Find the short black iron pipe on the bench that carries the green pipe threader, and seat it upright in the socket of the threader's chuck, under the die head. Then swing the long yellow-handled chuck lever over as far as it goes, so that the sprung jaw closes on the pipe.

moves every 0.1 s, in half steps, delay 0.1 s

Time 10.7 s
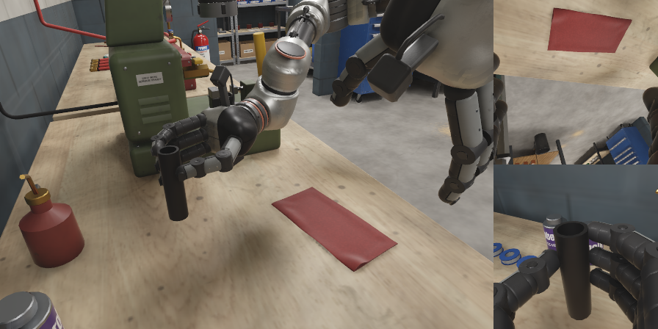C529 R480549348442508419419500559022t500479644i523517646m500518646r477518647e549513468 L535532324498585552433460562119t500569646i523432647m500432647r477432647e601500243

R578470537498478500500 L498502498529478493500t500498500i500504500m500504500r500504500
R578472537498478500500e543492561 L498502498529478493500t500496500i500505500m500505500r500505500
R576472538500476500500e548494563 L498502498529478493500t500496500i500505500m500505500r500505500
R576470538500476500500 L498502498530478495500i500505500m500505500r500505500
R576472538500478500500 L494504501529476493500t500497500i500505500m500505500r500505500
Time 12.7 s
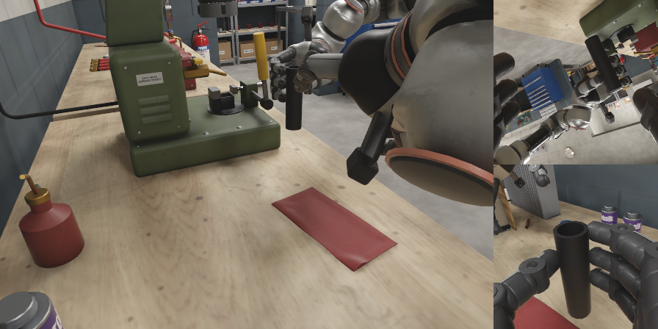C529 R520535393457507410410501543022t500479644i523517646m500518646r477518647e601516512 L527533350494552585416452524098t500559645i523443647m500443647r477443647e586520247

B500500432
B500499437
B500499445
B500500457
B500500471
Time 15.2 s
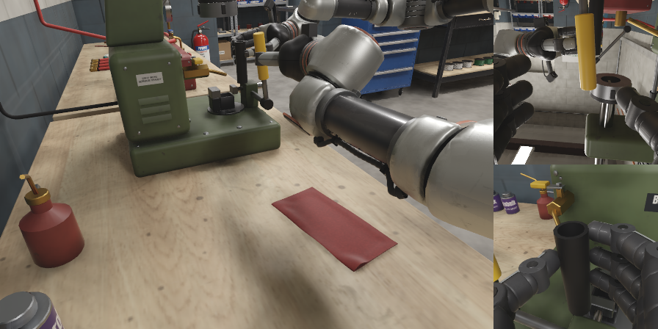C529 R491537468426515435434500575022t500479644i523518647m500519647r477517647e617526516 L515533422465509593406502465067t500543645i523458647m500458647r477458647e555525287

R458500503 L491500528510482486500t500498500i500501500m500501500r500501500
R480498500 L496498513505490493500t500493500i500502500m500502500r500502500
L498498502502496498500t500499500i500501500m500501500r500501500
Lt500497500i500503500m500503500r500503500
Lt500501500i500501500m500501500r500501500
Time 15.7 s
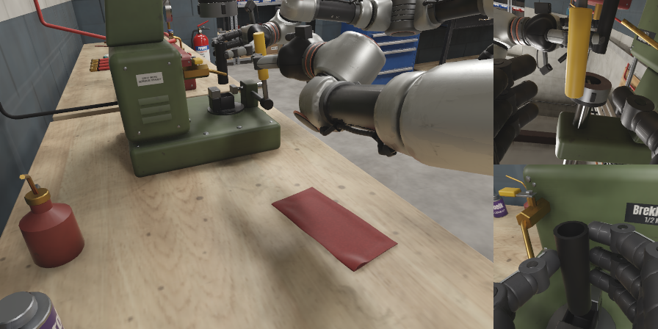C529 R485537468425515435435500576022t500479644i523518647m500519647r477517647e612527512 L513533426458507591410511458062t500540645i523460647m500460647r477460647e553518292

hold
R500504502498500502500
R502506502496500503500
R504506499496500503500
R504506499496500503500
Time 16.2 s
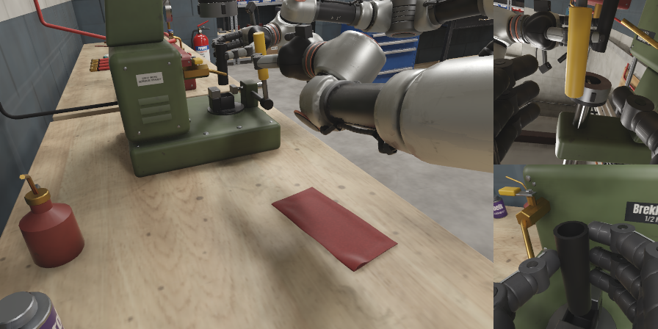C529 R485538468425513435435500576022t500479644i523518647m500519647r477517647e613528512 L513533426458507591410511458061t500540645i523461647m500461647r477461647e553518292

R502508500
R500508500
R500508500
R500510500
R500510500
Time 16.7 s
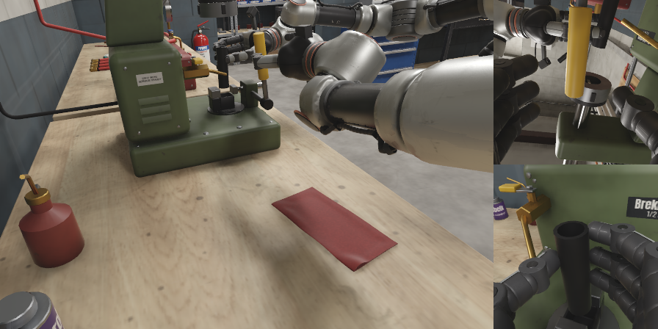C529 R485540468425512435435501576022t500479644i523518647m500519647r477517647e613530512 L513533426458507591410511458061t500540645i523461647m500461647r477461647e553518292

R500510500
R502512500
R502510500
R500510498
R498510498
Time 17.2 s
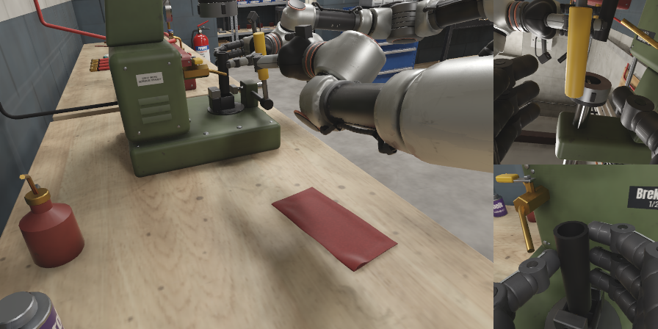C529 R485544468425512435435501576022t500479644i523518647m500519647r477517647e613532511 L513533426458507591410511458061t500540645i523461647m500461647r477461647e553518292

R500510500
R500510500
R500510500
R500510500
R502510502
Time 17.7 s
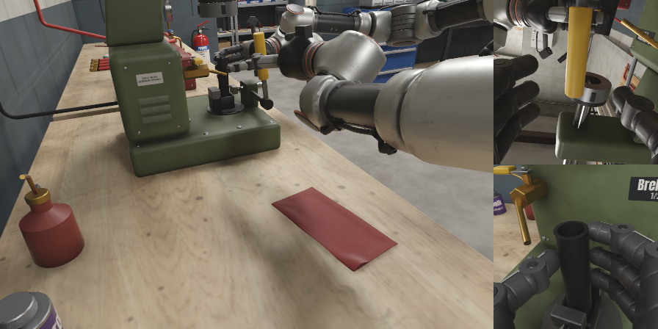C529 R485547468425512435435501576022t500479644i523518647m500519647r477517647e613534510 L513533426458507591410511458061t500540645i523461647m500461647r477461647e553518292

R502510502
R500510500
R500510500e498498498
R500510500
R500510500
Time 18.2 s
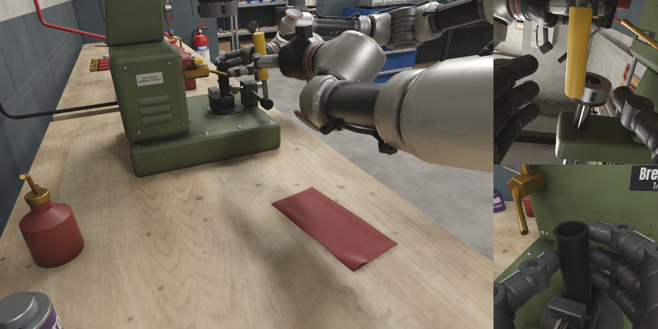C529 R485549468425512435435500576022t500479644i523518647m500519647r477517647e613534510 L513533426458507591410511458061t500540645i523461647m500461647r477461647e553518292

R500512500
R500510500
R500508500
R500508500
R500508500
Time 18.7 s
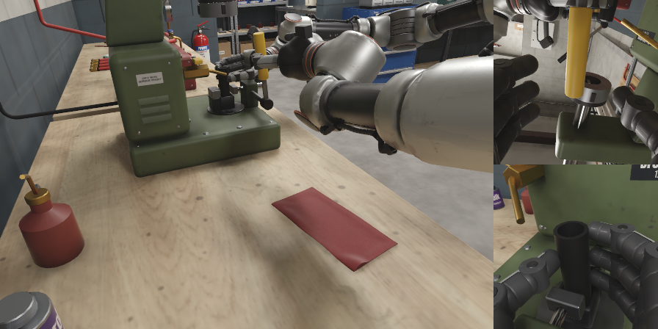C529 R485552468425512435435501576022t500479644i523518647m500519647r477517647e612536509 L513533426458507591410511458061t500540645i523461647m500461647r477461647e553518292

R500512500
R500500500
hold
hold
hold
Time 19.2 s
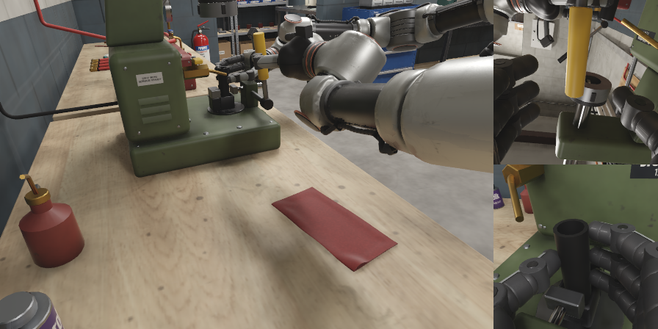C529 R485553468425512435435501576022t500479644i523518647m500519647r477517646e612536509 L513533426458507591410511458061t500540645i523461647m500461647r477461647e553518292

hold
hold
R500500498 L496500511t500498500i500502500m500502500r500502500
R497500496t500513496i500491497m500493498r500493498 L492500522t500496500
Rt500519493i500488495m500490497r500490497 L486502535t500498500
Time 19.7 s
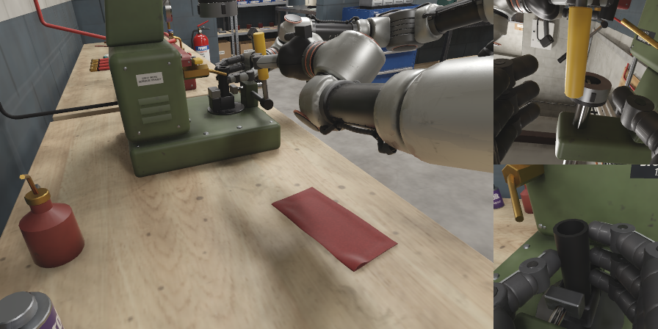C529 R485553468425512435435501576022t500479644i523518647m500518647r477517646e612536509 L512533428458507591410511458059t500539645i523462647m500462647r477462647e553519295

Rt500514494i500491496m500492497r500493497 L481504542t500495500i500505500m500505500r500505500
Rt500504498i500497499m500498499r500498499 L482506546t500495500i500505500m500505500r500505500
Rt500499500i500501500m500501500r500501500 L483504544t500495500i500505500m500505500r500505500
Rt500498500i500502500m500502500r500502500 L486504537500500500500t500495500i500505500m500505500r500505500
Rt500498500i500503500m500503500r500503500 L488502526t500495500i500505500m500505500r500505500
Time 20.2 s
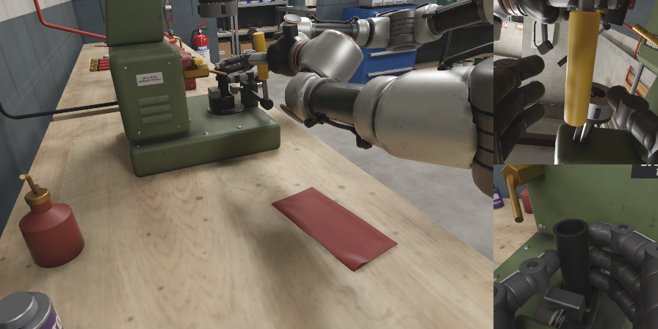C529 R485553468425512435435501576024t500478644i523519647m500519647r477518646e612536509 L508534440459507591410510458048t500534645i523468647m500468647r477468647e554525307

Rt500497500i500503500m500503500r500503500 L494502513t500495500i500505500m500505500r500505500
Rt500494500i500507500m500507500r500508500 L498500502500500500500t500495500i500505500m500505500r500505500
R502500500t500493500i500508500m500507500r500508500 Lt500495500i500505500m500505500r500505500
R504500501t500495500m500506500r500507500 Lt500495500i500505500m500505500r500505500
R505500503 Lt500495500i500505500m500505500r500505500
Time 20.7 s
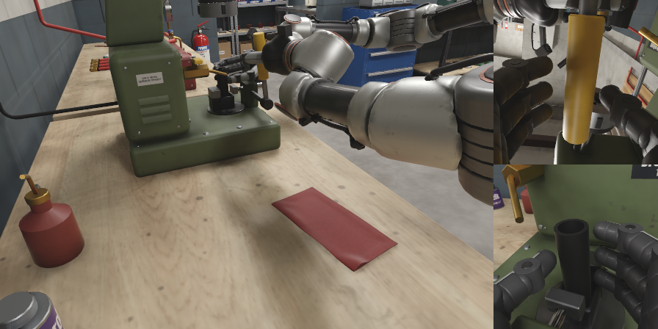C529 R485553468425512435435500576036t500472644i523526647m500526647r477525646e612536509 L507534441459507591410511458036t500528645i523474647m500474647r477474647e554527309

R507500505 Lt500495500i500505500m500505500r500505500
R514496512 Lt500495500i500505500m500505500r500505500
R526492522 Lt500495500i500505500m500505500r500505500
R541486536t500500501 Lt500495500i500505500m500505500r500505500
R551480548 Lt500495500i500505500m500505500r500505500
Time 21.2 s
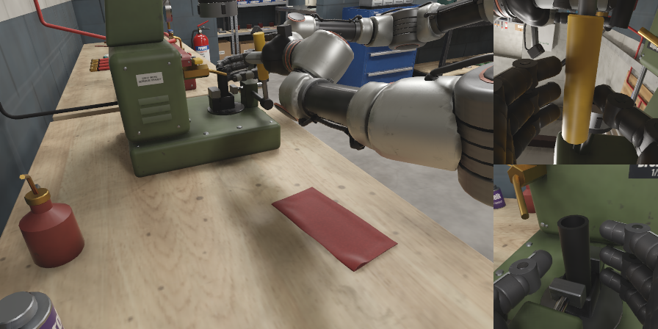C529 R490551472425512435435501576040t500471644i523528647m500528647r477528646e618535513 L507534441459507591410511458023t500522645i523481647m500481647r477481647e554527309

R556478553 Lt500500499i500505500m500505500r500505500
R558478555 Lt500500499i500505500m500505500r500505500
R558480555 L507500503499500506500i500501500m500506500r500506500
R556480551 L513500506496500513500m500501500r500506500
R544482541 L522498508493500519500t500499500r500506500
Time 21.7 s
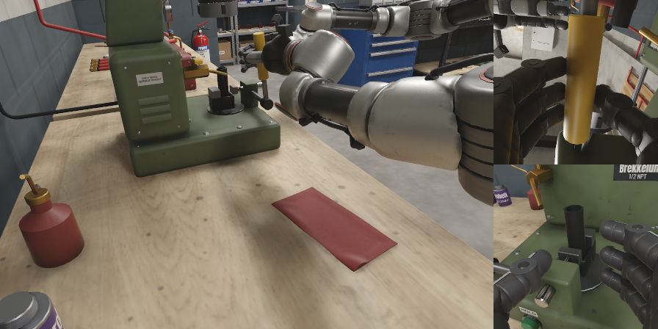C529 R505546487424512436435500576040t500471645i523528647m500528647r477528646e634529521 L507534441458506591410507458018t500523645i523486647m500487647r477488647e554526309

R531486529e528500507 L533498513490500526500t500499500r500506500e489436508
R519494515 L542500517487502533500t500494498i500503499m500503499r500502499e490428514
L546502518486502537500t500484495i500507498m500508498r500504498e494436521
L548508518486500537500t500475491i500511496m500512496r500507496e498450523
L546512516484500537500t500472490i500510496m500511496r500508496e500458524
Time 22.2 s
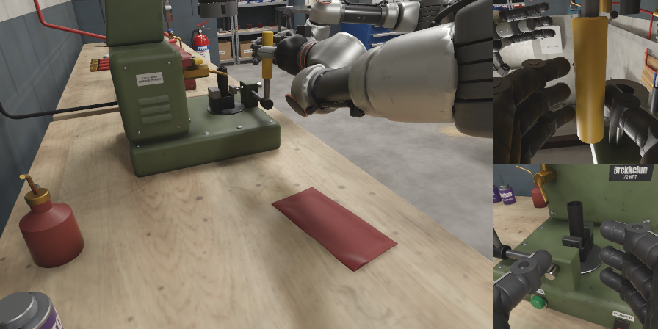C529 R511544492425512435435501576040t500471645i523528647m500528647r477528646e638529522 L515535444457504590412478458019t500528646i523489646m500491646r477495646e552511313

L546516516484500537500r500508496e501464530
L545518514486500537500t500476491e502470532
L543522515486502537500i500508497e504474532
L541526513484500537500
L541528513486500537500
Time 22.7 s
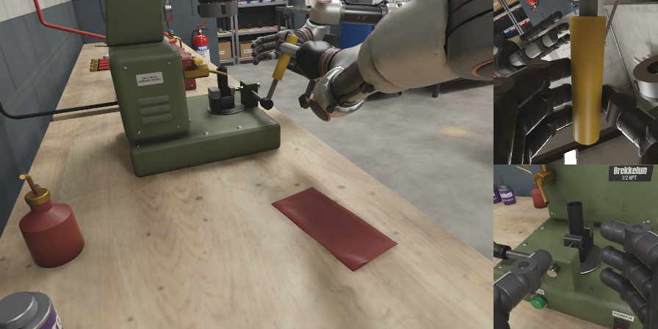C529 R511544492425512435435501576040t500471645i523528647m500528647r477528646e638529522 L525539448456500590427441464015t500526645i523490646m500492646r477495645e553503321

L539532512486500537500
L534534510486500537500e504518524
L532536511484500537500e503530520
L530538509486500537500e505534515
R500498502 L528540507486502535500e504538511
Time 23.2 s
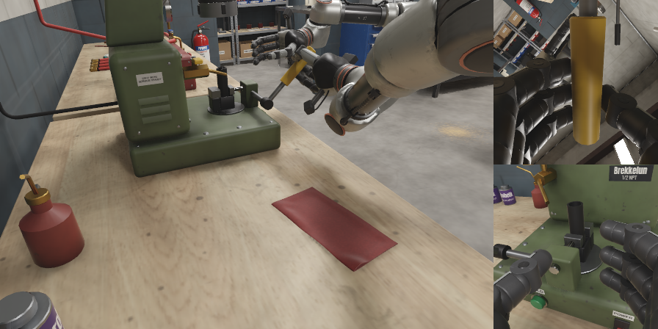C529 R511543491425512435435501576040t500471645i523528647m500528647r477528646e638529522 L533547451456496590452416473015t500526645i523490646m500492646r477495645e554508326

L523538506487502533500e505538503
L521538504487500533500e505544505
L519540503489500530500e505546505
L517538503490500526500e506546501
L513532502492500522500e506536499
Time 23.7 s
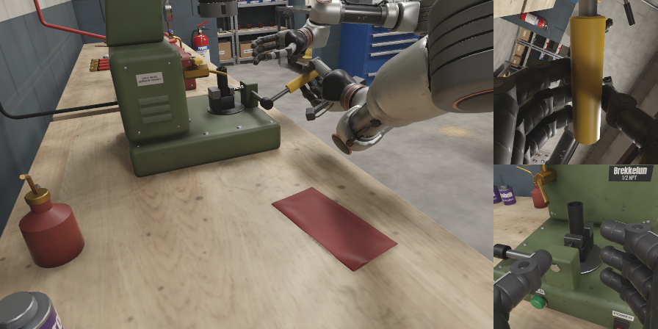C529 R511543492425512435435501576040t500471645i523528647m500528647r477528646e638529522 L537555452458493590478404482015t500526645i523490646m500493646r477495645e556518328

L510528500491502520500e505528503
L508522501493502516500e504524497
L506518501495500509500e504520499
L508516501497500505500e504518497
Lr500505498e502512498
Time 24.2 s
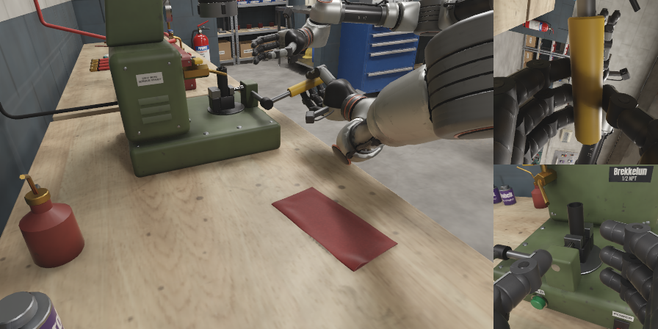C529 R511543491425512435435500576040t500471645i523528647m500528647r477528646e638529522 L537557453458492591489402486016t500527645i523490646m500493645r477497645e556523327

hold
hold
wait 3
R501502504
hold
hold
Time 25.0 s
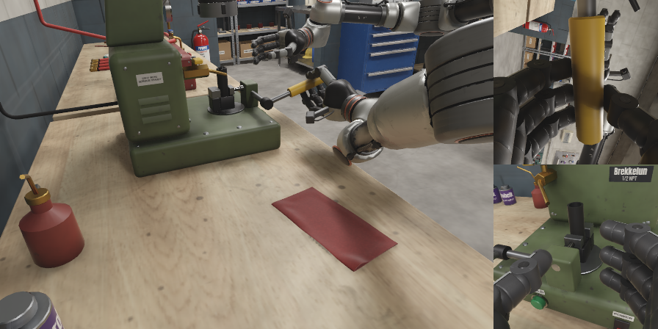C529 R511543492425512435435500576040t500471645i523528647m500528647r477528646e638529522 L537557453458492591489402486016t500527646i523490646m500494645r477497645e556524327

hold
L506514501498502500500t500487496i500504498m500503498r500503498
L506512499500502498500t500499500i500501500m500501500r500501500
L506510499t500501500i500499500m500499500r500499500
L506506499499500496500t500500499i500497500m500497500r500498500
L504500499501500496500t500499499i500496500m500496500r500496500
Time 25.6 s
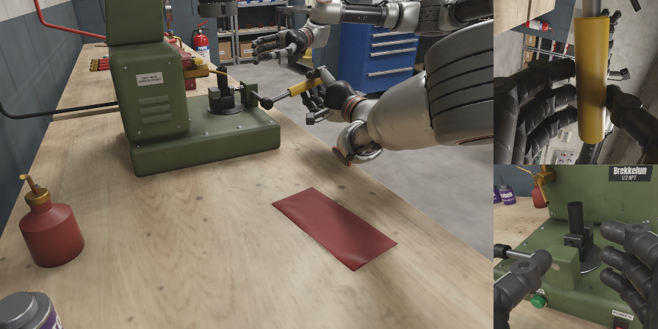C529 R511543492425512435435501576040t500471645i523528647m500528647r477528646e638529522 L537558453459493591488402486020t500532646i523491645m500494645r477497645e556524327

L502496500501500496500t500499499i500496500m500496500r500496500
L500494500501500494500t500504499i500486501m500486501r500485501
L500494498503500493500t500511499i500482501m500479501r500480501
L504498489t500516499i500481501m500481502r500475502
L510502478t500514500i500481501m500480501r500480502
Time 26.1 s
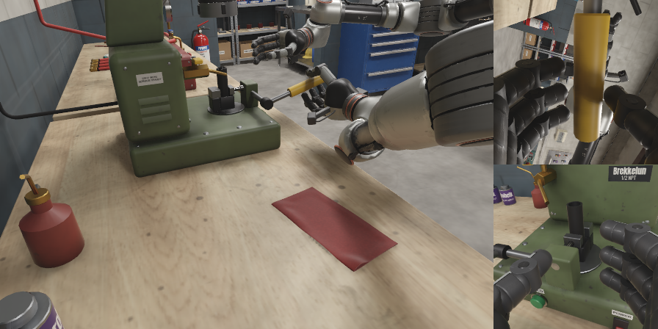C529 R511543492425512435435501576040t500471645i523528647m500528647r477528646e638529522 L538557452458493591482403485047t500539645i523473646m500475646r477478646e556524325

L514502465t500508500m500485500r500482501
L520500454t500502500i500491500r500488500e491490463
L525492445t500498500
L528482438t500496500
L531476434t500496500m500499500
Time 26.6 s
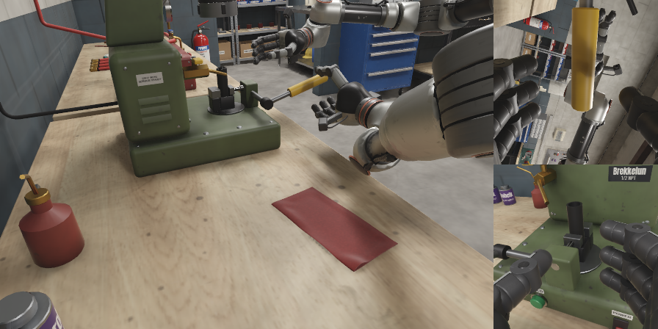C529 R511543492425512435435501576040t500471645i523528647m500528647r477528646e638529522 L543556440458494591482403485068t500546645i523460647m500460646r477460647e554522313

L531470434e492476443
L525474445e494474454
L519482460
L511490480
hold
